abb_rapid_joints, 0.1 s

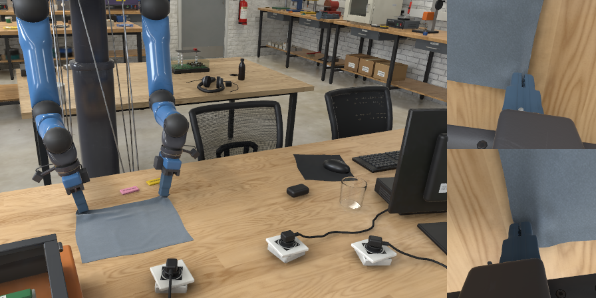R joints -1 14 86 12 -97 -85, 539 -165 25, 6 20 -98, 100 -5 5, 2. L joints -10 19 81 12 -96 -82, 553 87 34, 4 -21 -98, -100 5 -5, 2. Torso joints 650. Camera 1724 -284 696, -83 41 -38, 43 90 4
T_ROB_R: MoveAbsJ [-0.7,14.4,86.0,11.8,-96.6,-85.0], vmax, fine, tool0;
T_ROB_R: g_MoveTo 1.6;
T_ROB_L: MoveAbsJ [-9.9,18.8,81.5,11.7,-95.8,-81.6], vmax, fine, tool0;
T_ROB_L: g_MoveTo 1.8;
Set_torso [650.2];

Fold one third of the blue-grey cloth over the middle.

T_ROB_R: MoveAbsJ [-0.7,14.9,87.1,11.9,-98.2,-84.7], vmax, fine, tool0;
T_ROB_R: g_MoveTo 2.8;
T_ROB_L: MoveAbsJ [-10.0,18.8,81.4,11.7,-95.7,-81.6], vmax, fine, tool0;
T_ROB_L: g_MoveTo 2.5;
